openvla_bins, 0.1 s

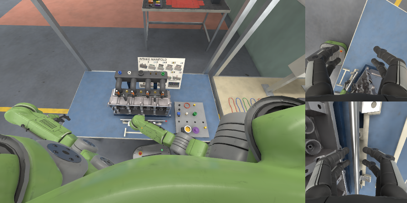R -93 163 930, 2 12 99, -4 99 -12, 32, tips 18 -24 147, 18 24 146, -18 24 147, -18 -24 147. L -554 165 689, 0 45 89, -32 -84 43, 84, tips 18 50 146, 18 -50 147, -18 -50 147, -18 50 147. Base. Camera 927, 0 -45 -89

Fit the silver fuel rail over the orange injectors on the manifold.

128 128 128 128 128 128 62 128 129 128 128 127 127 128 127 128 128 129 128 128 128 128 128 128 128 171 128 128 128 128 128 128 128 128 128 128 128 128 128 128 128
